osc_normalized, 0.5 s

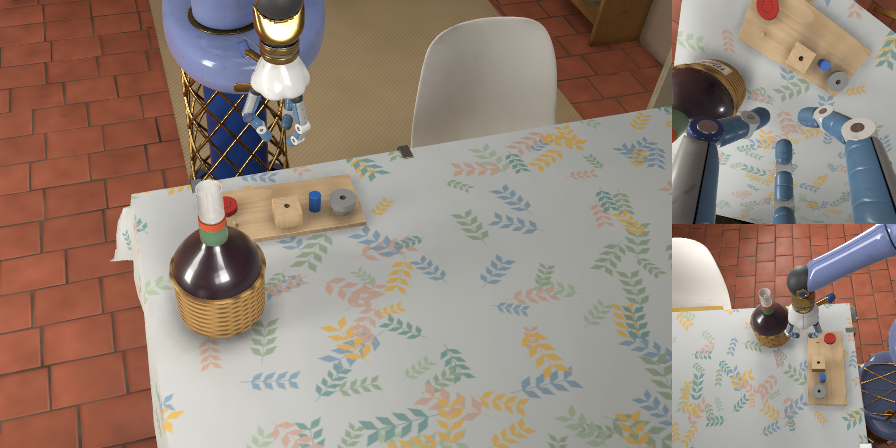R 508 86 271, 0 0 -100, -12 99 0, 32, tips 0 -24 147, 21 12 146, -21 12 146. Camera 1500 37 1084, -69 10 -72, 11 99 3

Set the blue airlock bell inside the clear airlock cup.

[-0.295, 0.250, -0.346, -0.005, -0.001, -0.309, 0.55, 0.000, 0.000, 0.000, 0.000, 0.000, 0.000, 0.000, 0.000, 0.000]
